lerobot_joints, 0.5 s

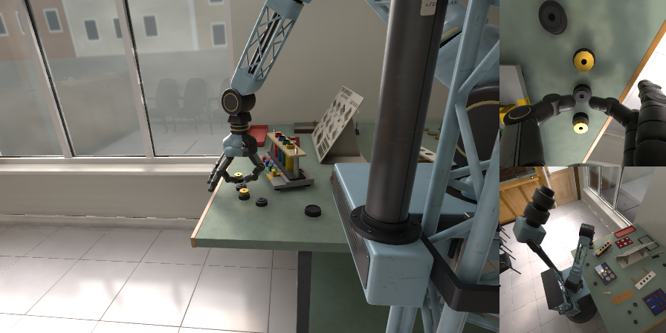R joints -38 41 15 109 -16 31 -43, 464 492 30, -1 3 -100, -28 96 4, 21, tips 0 -24 158, 30 104 173, 0 20 160, -30 105 172. Torso joints 529. Base. Camera -404 338 441, 92 13 -38, 12 -99 -5
{"j1.pos": -38.1, "j2.pos": 40.6, "j3.pos": 15.1, "j4.pos": 108.8, "j5.pos": -16.0, "j6.pos": 31.2, "j7.pos": -43.1, "grip.pos": 14, "thumb_x.pos": 0.0, "thumb_y.pos": -23.7, "thumb_z.pos": 157.9, "index_x.pos": 30.3, "index_y.pos": 103.6, "index_z.pos": 172.6, "middle_x.pos": 0.0, "middle_y.pos": 20.2, "middle_z.pos": 160.5, "ring_x.pos": -30.3, "ring_y.pos": 104.7, "ring_z.pos": 172.0, "t1.pos": 529.4, "forward.pos": 0.0, "left.pos": 0.0, "turn_left.pos": 0.0}

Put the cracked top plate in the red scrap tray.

{"j1.pos": -32.5, "j2.pos": 32.9, "j3.pos": 17.9, "j4.pos": 107.7, "j5.pos": -12.4, "j6.pos": 40.3, "j7.pos": -49.9, "grip.pos": 33, "thumb_x.pos": 0.0, "thumb_y.pos": -37.4, "thumb_z.pos": 159.9, "index_x.pos": 30.3, "index_y.pos": 123.8, "index_z.pos": 157.8, "middle_x.pos": 0.0, "middle_y.pos": 35.2, "middle_z.pos": 161.5, "ring_x.pos": -30.3, "ring_y.pos": 123.4, "ring_z.pos": 158.6, "t1.pos": 529.0, "forward.pos": 0.0, "left.pos": 0.1, "turn_left.pos": 0.0}
